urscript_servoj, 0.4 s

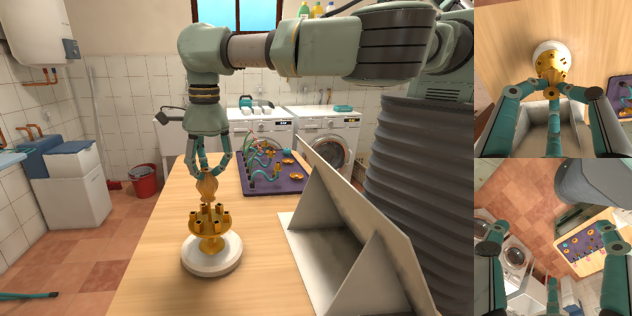R joints 130 30 -81 99 -104 142 114, 362 -127 570, 0 0 -100, 0 100 0, 142, tips 0 -82 147, 71 41 147, -71 41 147. L joints 94 112 -93 85 -126 108 -64, 171 726 235, 3 2 -100, 100 -2 3, 18, tips 0 16 145, 19 -7 146, -14 -5 145. Torso joints 503. Base. Camera -266 885 452, 82 -44 -38, -48 -88 -2
servoj([2.2716, 0.5226, -1.4192, 1.7285, -1.8138, 2.4738, 1.9955]) # right
rq_move(0) # right
set_thumb([0.000, -0.082, 0.147]) # right
set_index([0.071, 0.041, 0.147]) # right
set_middle([-0.071, 0.041, 0.147]) # right
servoj([1.6413, 1.9601, -1.6178, 1.4770, -2.2066, 1.8848, -1.1084]) # left
rq_move(222) # left
set_thumb([0.000, 0.016, 0.145]) # left
set_index([0.019, -0.007, 0.146]) # left
set_middle([-0.014, -0.005, 0.145]) # left
set_torso([0.503])
set_base([0.000, 0.000, 0.0000])

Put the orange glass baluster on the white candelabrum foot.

servoj([2.2687, 0.5122, -1.4183, 1.7259, -1.8145, 2.4713, 2.0032]) # right
servoj([1.7377, 1.9563, -1.8313, 1.4476, -2.1436, 1.7100, -1.0416]) # left
rq_move(246) # left
set_thumb([0.000, 0.008, 0.142]) # left
set_index([0.003, -0.002, 0.138]) # left
set_middle([-0.002, -0.002, 0.139]) # left
set_torso([0.504])
set_base([0.000, 0.001, 0.0007])
